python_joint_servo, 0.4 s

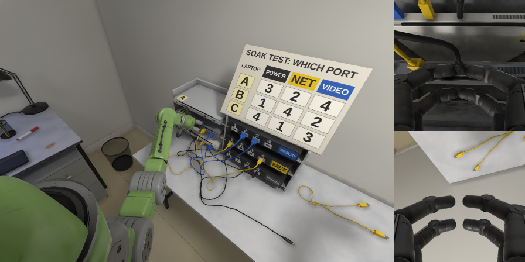R joints 26 -24 96 67 39 -126 -39, 506 -429 1101, 50 -35 -79, 57 82 0, 8, tips 18 -12 131, 18 12 131, -18 12 130, -18 -13 131. L joints 22 25 34 45 55 -74 -113, 774 338 948, 76 -24 -60, 30 95 0, 12, tips 18 13 130, 18 -15 130, -18 -9 131, -18 6 132. Torso joints 682. Base. Head 25 41. Camera 110 36 1537, 68 32 -66, 42 -91 0
right.servo_j([0.450, -0.426, 1.668, 1.178, 0.677, -2.198, -0.683])
right.gripper.move(0.008)
right.move_thumb(0.018, -0.012, 0.131)
right.move_index(0.018, 0.012, 0.131)
right.move_middle(-0.018, 0.012, 0.130)
right.move_ring(-0.018, -0.013, 0.131)
left.servo_j([0.382, 0.442, 0.595, 0.778, 0.967, -1.297, -1.972])
left.gripper.move(0.012)
left.move_thumb(0.018, 0.013, 0.130)
left.move_index(0.018, -0.015, 0.130)
left.move_middle(-0.018, -0.009, 0.131)
left.move_ring(-0.018, 0.006, 0.132)
torso.move(0.682)
base.move(0.000, 0.000, 0.000)
head.move(0.434, 0.721)

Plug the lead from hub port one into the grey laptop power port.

right.servo_j([0.450, -0.428, 1.669, 1.179, 0.678, -2.199, -0.683])
right.gripper.move(0.009)
right.move_index(0.018, 0.013, 0.130)
right.move_middle(-0.018, 0.011, 0.130)
left.servo_j([0.408, 0.363, 0.656, 0.840, 0.994, -1.359, -1.946])
left.gripper.move(0.009)
left.move_thumb(0.018, 0.012, 0.130)
left.move_index(0.018, -0.013, 0.130)
left.move_middle(-0.018, -0.013, 0.131)
left.move_ring(-0.018, 0.013, 0.131)
base.move(0.000, 0.000, -0.001)
head.move(0.433, 0.722)
